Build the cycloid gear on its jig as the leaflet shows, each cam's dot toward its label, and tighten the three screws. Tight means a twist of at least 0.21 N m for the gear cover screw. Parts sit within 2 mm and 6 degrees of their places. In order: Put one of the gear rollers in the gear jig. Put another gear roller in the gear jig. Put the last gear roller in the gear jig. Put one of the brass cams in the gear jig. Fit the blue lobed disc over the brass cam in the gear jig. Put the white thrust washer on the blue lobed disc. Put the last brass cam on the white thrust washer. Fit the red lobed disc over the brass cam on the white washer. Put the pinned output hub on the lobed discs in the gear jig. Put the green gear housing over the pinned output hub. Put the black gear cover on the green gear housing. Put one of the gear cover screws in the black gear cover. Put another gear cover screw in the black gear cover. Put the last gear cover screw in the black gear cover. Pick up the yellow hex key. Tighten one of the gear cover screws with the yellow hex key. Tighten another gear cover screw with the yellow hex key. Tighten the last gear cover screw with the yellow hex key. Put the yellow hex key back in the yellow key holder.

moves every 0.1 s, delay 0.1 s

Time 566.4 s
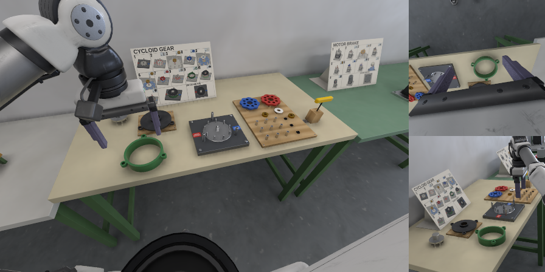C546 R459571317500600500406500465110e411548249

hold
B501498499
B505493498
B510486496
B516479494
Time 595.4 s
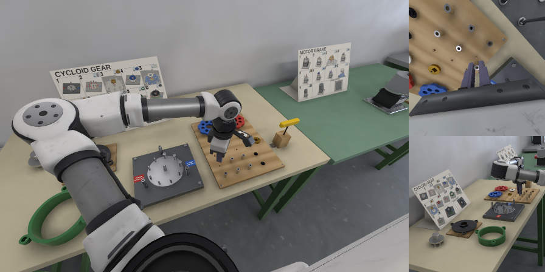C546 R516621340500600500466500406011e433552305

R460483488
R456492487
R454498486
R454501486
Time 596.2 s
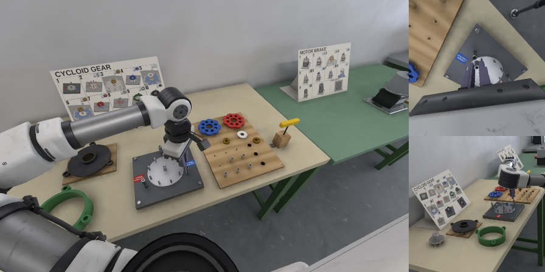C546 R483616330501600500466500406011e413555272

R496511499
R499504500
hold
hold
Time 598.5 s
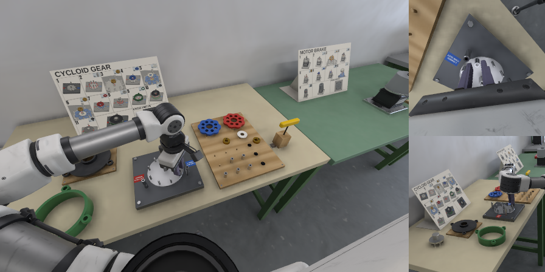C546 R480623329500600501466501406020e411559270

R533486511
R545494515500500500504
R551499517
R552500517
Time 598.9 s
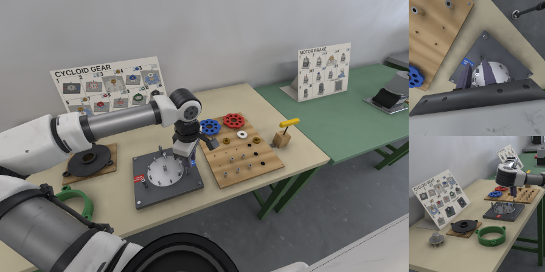C546 R493617334500600500466500406025e417554283

R552500517
R551501516
R549507516
R544514514500500500505
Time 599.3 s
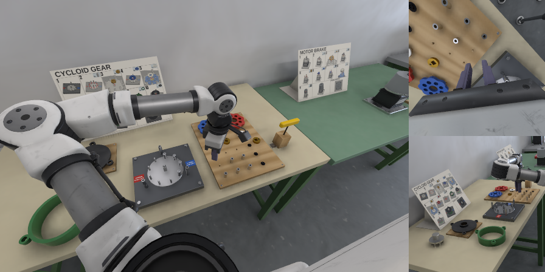C546 R515617341500600500466500406024e432551304

R529519510
R514520505
R504513501
R501504500501500500497
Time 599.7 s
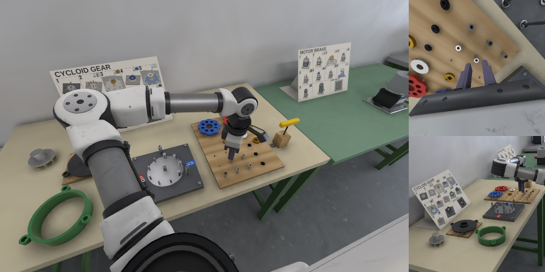C546 R528624345500600499466499406029e443554316

R500500500
hold
hold
hold
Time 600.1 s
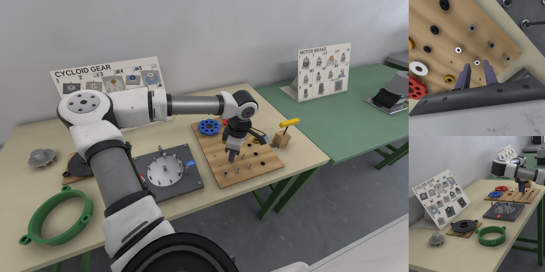C546 R529626345499600500466500406029e444554316

hold
hold
R500505499
R501510499
R501512499
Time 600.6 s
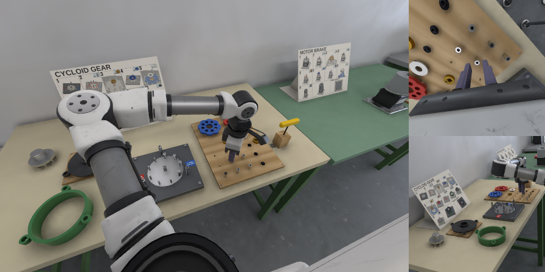C546 R528626345500600500466500406026e444555316

R500511499
R500507500500500499500
hold
R500500500
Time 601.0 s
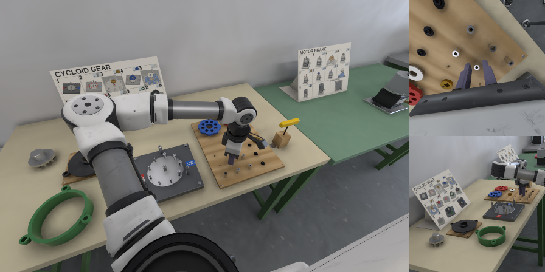C546 R529631345500600500466500406026e444557317

R500499500500500500474
hold
R500500500
hold
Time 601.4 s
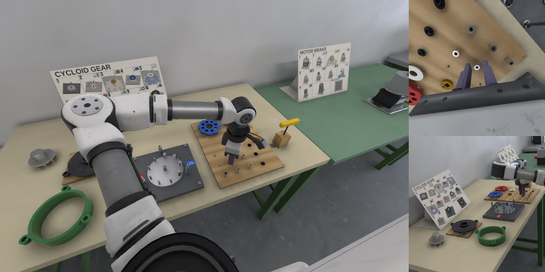C546 R529631345500600500466500406022e443557317

hold
hold
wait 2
R500490500
R499479500
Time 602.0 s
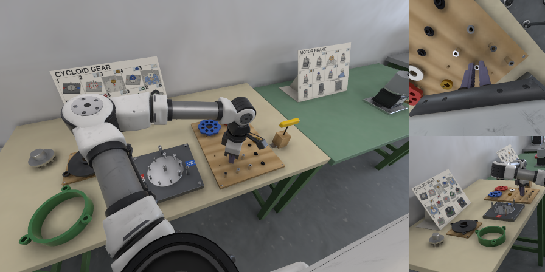C546 R529630345500600500466500406011e444557317

R497470499
R491468496
R476471490
R462477484
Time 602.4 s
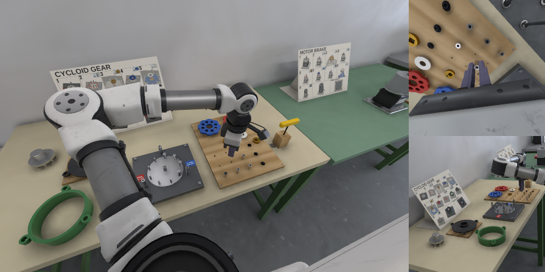C546 R526618343501600500466501406011e442552313

R453487480
R450496479
R449500478
R449501478
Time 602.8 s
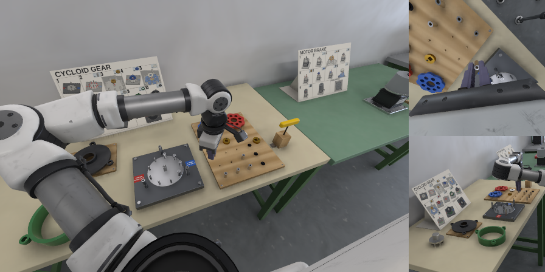C546 R506613335501600501466501406011e427550297

R449500479
R449501479
R451505480
R456511481
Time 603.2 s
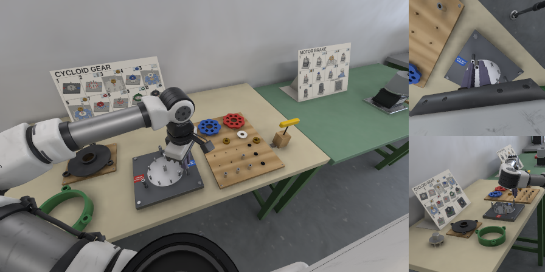C546 R484613326501600501466501406011e413554273

R471517487
R486520494
R495513499
hold
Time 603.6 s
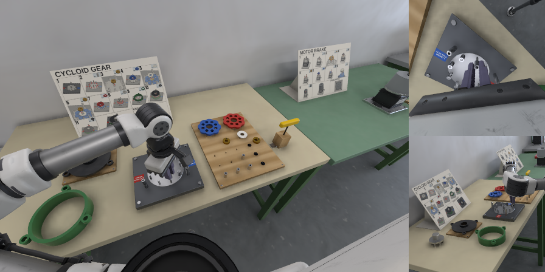C546 R473620321500600500466500406011e408560258

R500500500
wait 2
R500503500
R500506500
R500508500
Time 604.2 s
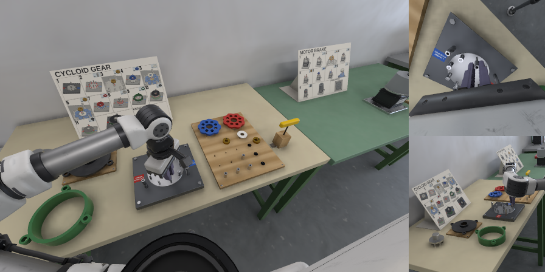C546 R473621322500600500466500406011e408561258

R500508500
R500508500
R500509500
R500509500
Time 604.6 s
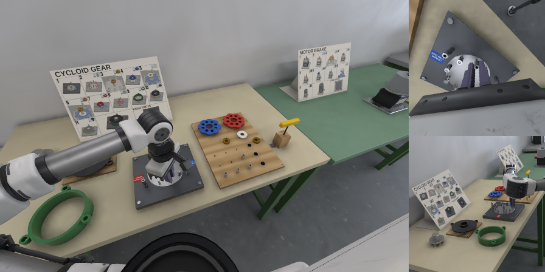C546 R473625322500600500466500406011e408562258

R500508500500500500514
R500505500500500500509
R500502500
hold
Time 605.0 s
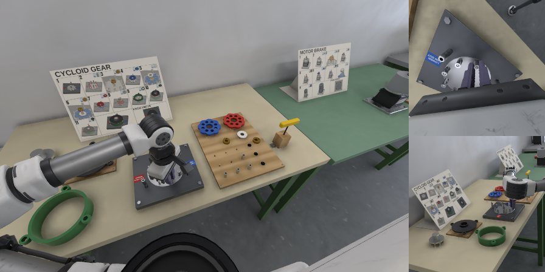C546 R473628322500600500466500406011e408564259

hold
hold
hold
hold
R500489500
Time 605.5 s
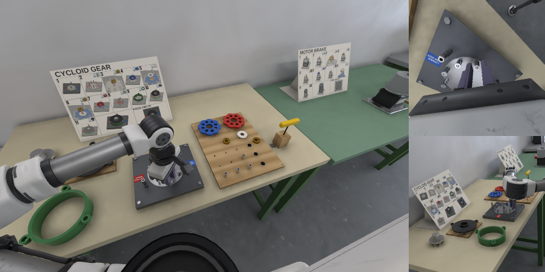C546 R473628322500600500466500406020e408564259

R501479501
R508476503
R517479507499500500505
R531486513
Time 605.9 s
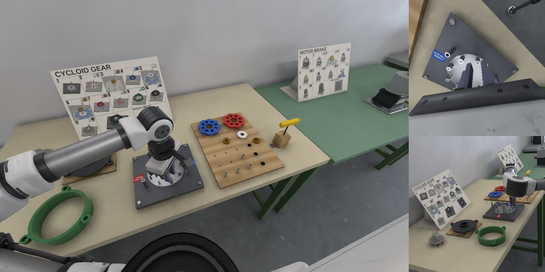C546 R474621322500600500466500406020e408560260

R542493518
R549498520
R550500521
R549500521501500500500
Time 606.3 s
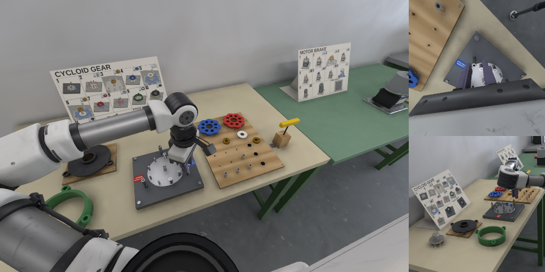C546 R491617329500600499466499406025e415555279

R549500520
R549500520
R549500521
R549500521
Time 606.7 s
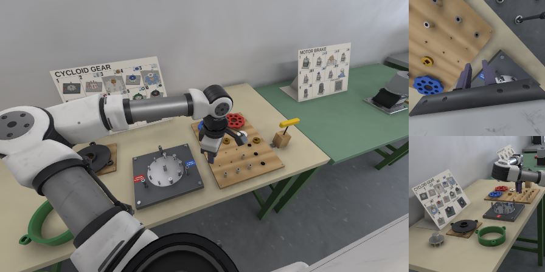C546 R512617338500600500466500406025e429552301

R549501520500500500504
R546507519
R541514517
R527519512
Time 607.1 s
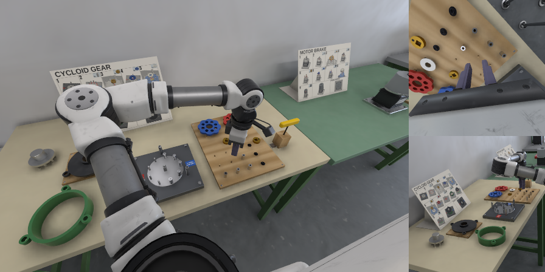C546 R532618346499600499467499406027e447552318

R513520506501501499497
R504513502
R500505500
R499501500500500500507
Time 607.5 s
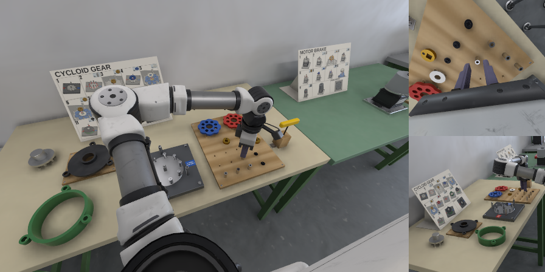C546 R540625349500600500466500406029e454556323

hold
hold
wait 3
R501505499
R502510498
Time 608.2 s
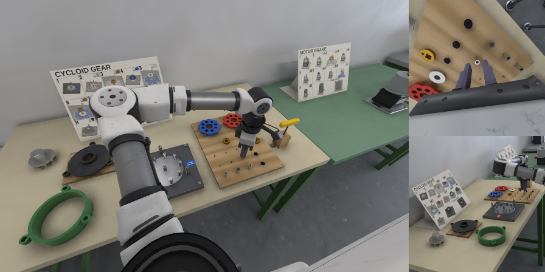C546 R540626349500600500466500406026e454556323

R502512498
R501510499
R500506499
hold
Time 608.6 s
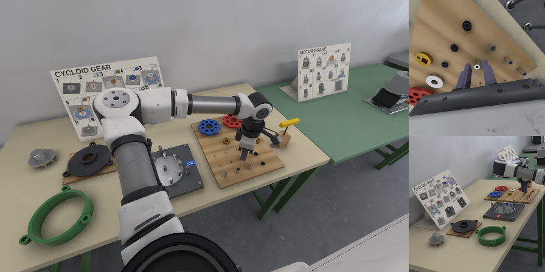C546 R541630349500600500466500406026e455558324

hold
R500500501500499500474
hold
hold
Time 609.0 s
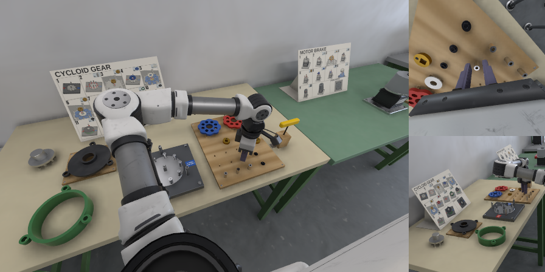C546 R541631349500600500466500406026e455558324

hold
hold
hold
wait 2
R499490500
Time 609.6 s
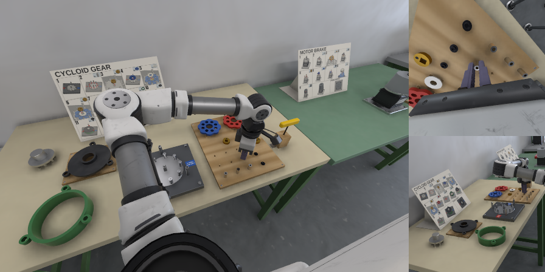C546 R541631349500600500467500406011e455558324

R499479500
R497471498
R492468496
R477470491
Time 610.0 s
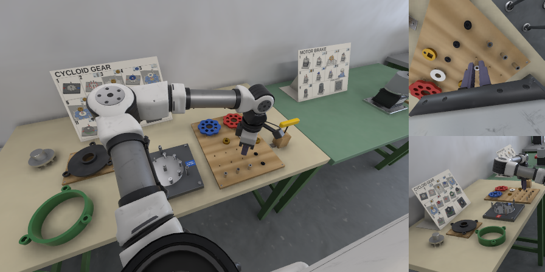C546 R540621348500600500467500406011e454555322

R462477486
R452487482
R450496481
R449500481
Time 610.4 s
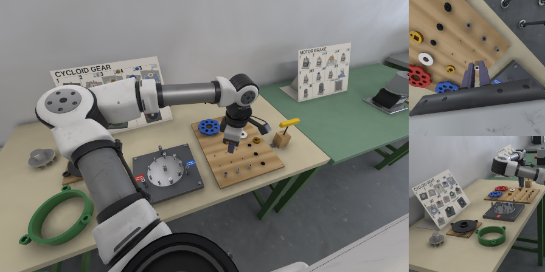C546 R523613342500600500467500406011e441550312

R449501480
R449500480
R449500481
R449500481
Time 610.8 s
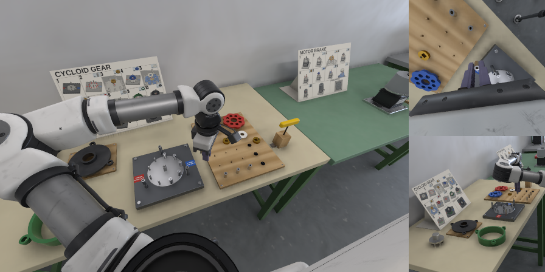C546 R501613334500600500467500406011e424552293

R449501480
R449500480
R450501481
R452505482
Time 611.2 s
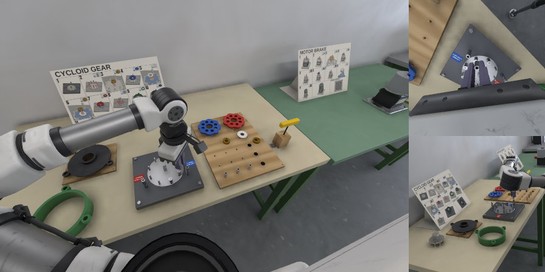C546 R480613326500600500467500406011e412556270

R456510484
R470516489500500500500
R486519495
R496514498
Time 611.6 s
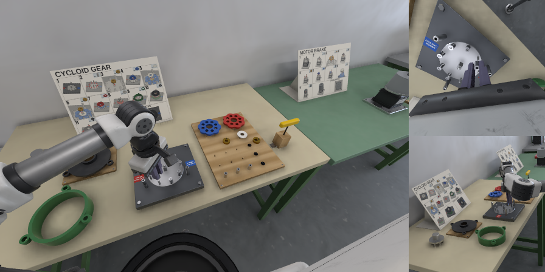C546 R464618320501600500466500406011e407562250

hold
hold
hold
R500502501
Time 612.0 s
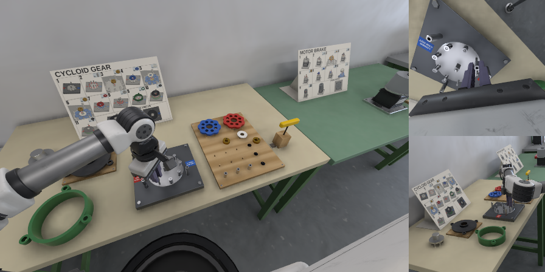C546 R463621320500600500466500406011e407564249

R500505501
R500506501
R500506500
R500506500
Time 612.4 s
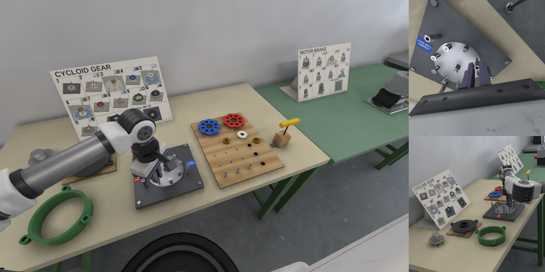C546 R463623320500600500466500406011e407565249

R500507500
R500507500
R500507500
R500508500
